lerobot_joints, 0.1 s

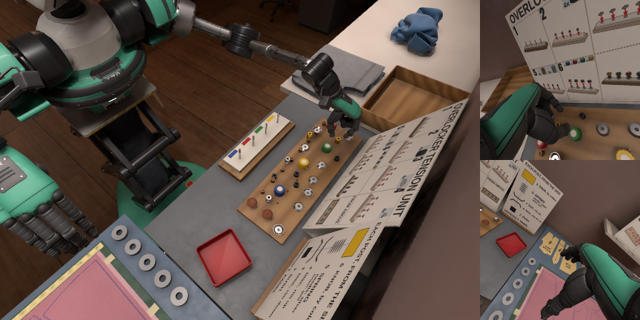R joints 88 75 -47 123 -101 93 -137, 452 -281 1122, 0 0 -100, 100 0 0, 96, tips 15 -12 123, 21 106 124, 4 106 125, -13 107 122, -28 104 102. L joints 60 42 -37 78 31 -78 52, 662 352 904, 5 -9 -100, -84 -54 0, 13, tips 15 -27 124, 15 -66 125, 6 -44 74, -10 -40 66, -21 -39 59. Torso joints 229. Base. Camera 793 -237 1525, -39 43 -81, 76 65 -3
{"right_j1.pos": 88.4, "right_j2.pos": 75.3, "right_j3.pos": -47.2, "right_j4.pos": 122.9, "right_j5.pos": -100.6, "right_j6.pos": 93.2, "right_j7.pos": -137.0, "right_grip.pos": 100, "right_thumb_x.pos": 15.0, "right_thumb_y.pos": -12.0, "right_thumb_z.pos": 123.1, "right_index_x.pos": 21.1, "right_index_y.pos": 105.7, "right_index_z.pos": 124.2, "right_middle_x.pos": 4.0, "right_middle_y.pos": 106.2, "right_middle_z.pos": 125.3, "right_ring_x.pos": -12.5, "right_ring_y.pos": 106.7, "right_ring_z.pos": 121.6, "right_little_x.pos": -28.1, "right_little_y.pos": 104.4, "right_little_z.pos": 102.2, "left_j1.pos": 59.6, "left_j2.pos": 41.8, "left_j3.pos": -36.6, "left_j4.pos": 78.4, "left_j5.pos": 31.4, "left_j6.pos": -78.4, "left_j7.pos": 51.6, "left_grip.pos": 14, "left_thumb_x.pos": 15.2, "left_thumb_y.pos": -26.8, "left_thumb_z.pos": 124.3, "left_index_x.pos": 15.3, "left_index_y.pos": -65.7, "left_index_z.pos": 125.0, "left_middle_x.pos": 6.3, "left_middle_y.pos": -44.0, "left_middle_z.pos": 74.4, "left_ring_x.pos": -9.9, "left_ring_y.pos": -40.0, "left_ring_z.pos": 65.9, "left_little_x.pos": -21.3, "left_little_y.pos": -39.0, "left_little_z.pos": 59.3, "t1.pos": 229.4, "forward.pos": 0.0, "left.pos": 0.0, "turn_left.pos": 0.0}

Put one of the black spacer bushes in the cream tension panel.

{"right_j1.pos": 88.4, "right_j2.pos": 75.3, "right_j3.pos": -47.2, "right_j4.pos": 122.9, "right_j5.pos": -100.6, "right_j6.pos": 93.3, "right_j7.pos": -136.9, "right_grip.pos": 100, "right_thumb_x.pos": 14.9, "right_thumb_y.pos": -11.9, "right_thumb_z.pos": 123.1, "right_index_x.pos": 21.1, "right_index_y.pos": 105.6, "right_index_z.pos": 124.3, "right_middle_x.pos": 3.9, "right_middle_y.pos": 106.2, "right_middle_z.pos": 125.3, "right_ring_x.pos": -12.6, "right_ring_y.pos": 106.7, "right_ring_z.pos": 121.6, "right_little_x.pos": -28.2, "right_little_y.pos": 104.3, "right_little_z.pos": 102.2, "left_j1.pos": 60.2, "left_j2.pos": 39.4, "left_j3.pos": -37.3, "left_j4.pos": 74.2, "left_j5.pos": 29.2, "left_j6.pos": -76.2, "left_j7.pos": 52.9, "left_grip.pos": 15, "left_thumb_x.pos": 15.2, "left_thumb_y.pos": -26.1, "left_thumb_z.pos": 124.8, "left_index_x.pos": 14.8, "left_index_y.pos": -67.4, "left_index_z.pos": 125.5, "left_middle_x.pos": 6.2, "left_middle_y.pos": -44.1, "left_middle_z.pos": 74.4, "left_ring_x.pos": -10.0, "left_ring_y.pos": -40.1, "left_ring_z.pos": 66.5, "left_little_x.pos": -21.2, "left_little_y.pos": -39.4, "left_little_z.pos": 59.7, "t1.pos": 229.5, "forward.pos": 0.0, "left.pos": 0.1, "turn_left.pos": 0.0}
